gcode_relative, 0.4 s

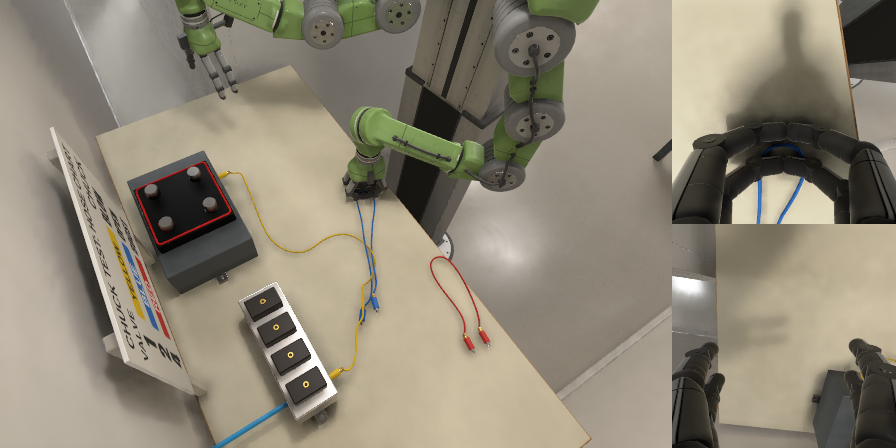R 377 -416 186, 0 0 -100, 0 100 0, 126, tips 18 -74 147, 18 74 147, -18 74 147, -18 -74 147. L 226 21 -2, 0 1 -100, -87 49 0, 0, tips 18 8 130, 18 -4 131, -18 -5 131, -18 6 131. Base. Camera 700 440 895, -34 -38 -86, -76 65 1

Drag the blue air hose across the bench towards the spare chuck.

T2 G91 G1 X-4.0 Y-9.4 Z-1.0 A-0.3 B-0.1 C0.5 S0.0
